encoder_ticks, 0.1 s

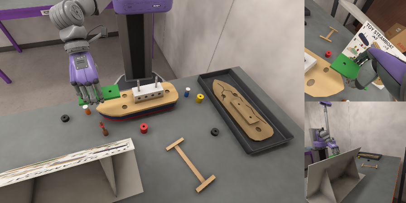R joints 22 89 135 24 -58 -37, 732 -191 180, 2 5 -100, 99 14 2, 53, tips 16 12 123, 21 80 123, 4 80 123, -12 80 119, -28 75 107. Torso joints 709. Base. Camera 1102 -80 574, -61 11 -79, 17 99 1
2299,3060,135,2319,1391,1633,53,16,12,123,21,80,123,4,80,123,-12,80,119,-28,75,107,709,0,0,2048

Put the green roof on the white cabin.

2252,3077,99,2295,1396,1690,38,15,32,119,20,66,122,4,73,122,-13,76,119,-28,75,107,709,0,0,2048
